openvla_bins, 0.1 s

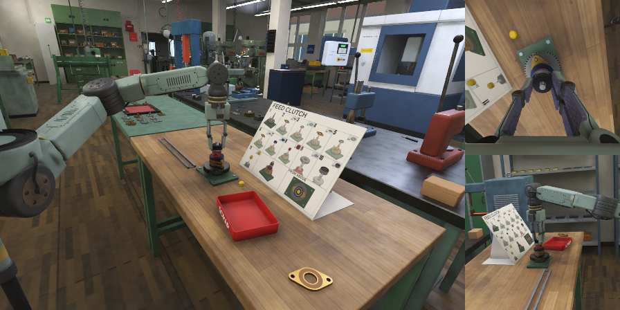R -58 -46 885, -3 92 39, -98 4 -17, 34. Base. Camera 1304, 4 -92 -39

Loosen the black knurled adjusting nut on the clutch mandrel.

128 128 128 130 90 112 0 128 128 128
